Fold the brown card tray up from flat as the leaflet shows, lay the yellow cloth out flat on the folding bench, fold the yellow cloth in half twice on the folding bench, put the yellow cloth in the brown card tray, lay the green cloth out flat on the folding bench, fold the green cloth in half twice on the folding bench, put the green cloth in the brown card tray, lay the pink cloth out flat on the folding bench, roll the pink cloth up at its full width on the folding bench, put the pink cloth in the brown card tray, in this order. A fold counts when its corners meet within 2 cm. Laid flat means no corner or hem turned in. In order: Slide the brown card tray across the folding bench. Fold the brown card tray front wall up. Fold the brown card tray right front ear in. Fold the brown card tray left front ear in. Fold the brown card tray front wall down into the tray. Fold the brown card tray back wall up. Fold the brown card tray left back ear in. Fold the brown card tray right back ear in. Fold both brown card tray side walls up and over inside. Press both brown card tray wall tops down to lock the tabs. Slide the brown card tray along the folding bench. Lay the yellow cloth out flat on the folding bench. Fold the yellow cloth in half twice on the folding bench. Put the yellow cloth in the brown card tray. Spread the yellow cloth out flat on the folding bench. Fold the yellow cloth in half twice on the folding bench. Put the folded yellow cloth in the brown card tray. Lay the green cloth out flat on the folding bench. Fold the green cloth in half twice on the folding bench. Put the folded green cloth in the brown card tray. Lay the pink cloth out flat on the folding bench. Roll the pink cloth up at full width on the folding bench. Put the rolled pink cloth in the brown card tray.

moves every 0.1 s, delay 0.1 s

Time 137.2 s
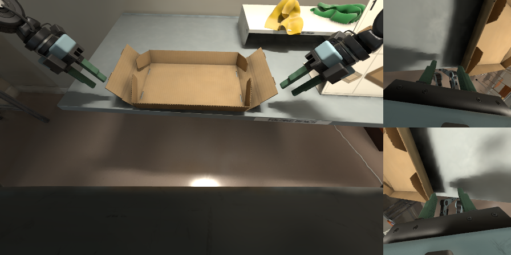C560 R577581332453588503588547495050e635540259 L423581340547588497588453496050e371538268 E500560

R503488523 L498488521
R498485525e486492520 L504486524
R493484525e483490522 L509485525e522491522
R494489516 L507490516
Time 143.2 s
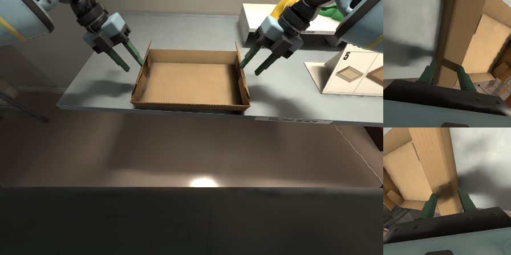C560 R547575347462592502592538496052e613535284 L454575351538593499592462496052e391532287 E500560

R495517501 L504517500
R496517501500500496500 L504517500500500504500
R498515500500500495500 L503515501
R500510500 L501510501500501503500
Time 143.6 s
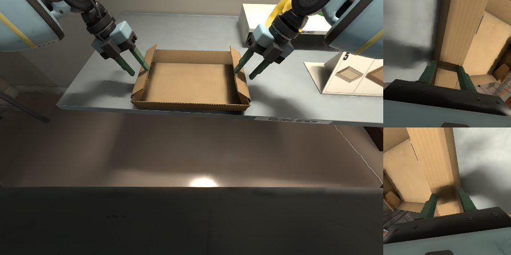C560 R544580347463593502593537496051e612536286 L456580350537593499593463496051e392534288 E500560

R501507500
L498505500
hold
hold
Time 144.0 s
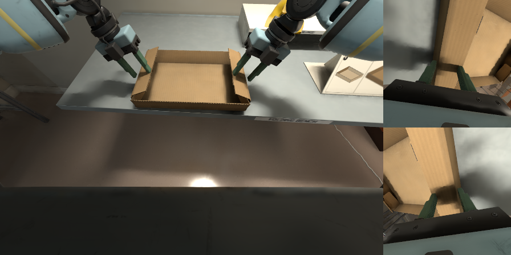C560 R543582347465594502593535496051e611536286 L457582350535593499593465495051e393534288 E500560

R501504500499500499504 L498505500499500502504
R501507501499500498500 L498507501
R502509501500500496500 L499509501500500503500
R501511501500500495500 L499512501500500505500
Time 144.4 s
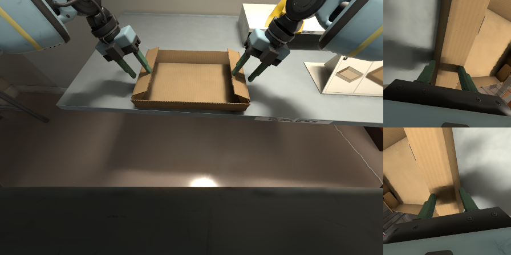C560 R543582347465594502594535496056e611536286 L457582350535594498594465495056e393534289 E500560

R500513501499500494495 L499513501500500506495
R500514500499500492500 L499513501500499508500
R500512500500500491491 L499512501500499510491
R501511500499500490500 L498511501500500510500
